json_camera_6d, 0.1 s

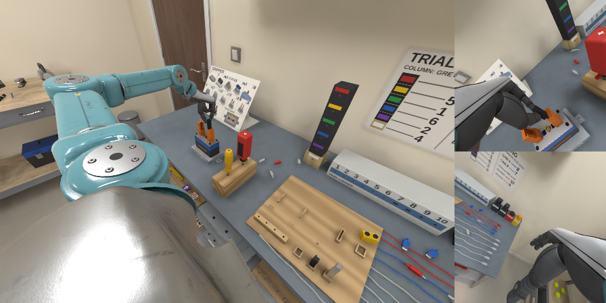R 501 342 -128, 0 76 65, 87 -32 37, 96, tips 15 -12 123, 21 106 124, 4 106 125. L -82 -138 743, 3 76 65, -75 45 -49, 1, tips 16 -34 124, 16 -57 126, 6 -44 66. Base. Head 61 40. Camera 583, 0 -76 -65
{"right": {"position": [0.501, 0.342, -0.128], "rotation": [-0.487, -0.565, 0.665, 0.873, -0.315, 0.372], "gripper": 0.096, "thumb": [0.015, -0.012, 0.123], "index": [0.021, 0.106, 0.124], "middle": [0.004, 0.106, 0.125]}, "left": {"position": [-0.082, -0.138, 0.743], "rotation": [0.661, 0.472, -0.583, -0.750, 0.446, -0.489], "gripper": 0.001, "thumb": [0.016, -0.034, 0.124], "index": [0.016, -0.057, 0.126], "middle": [0.006, -0.044, 0.066]}, "base": [0.000, 0.000, 0.000], "head": [1.061, 0.704]}

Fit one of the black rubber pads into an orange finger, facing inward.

{"right": {"position": [0.501, 0.342, -0.128], "rotation": [-0.487, -0.565, 0.665, 0.873, -0.316, 0.372], "gripper": 0.096, "thumb": [0.015, -0.012, 0.123], "index": [0.021, 0.106, 0.124], "middle": [0.004, 0.106, 0.125]}, "left": {"position": [-0.081, -0.138, 0.744], "rotation": [0.661, 0.472, -0.583, -0.750, 0.445, -0.489], "gripper": 0.000, "thumb": [0.016, -0.039, 0.123], "index": [0.016, -0.052, 0.124], "middle": [0.006, -0.044, 0.067]}, "base": [0.000, 0.000, 0.000], "head": [1.061, 0.705]}
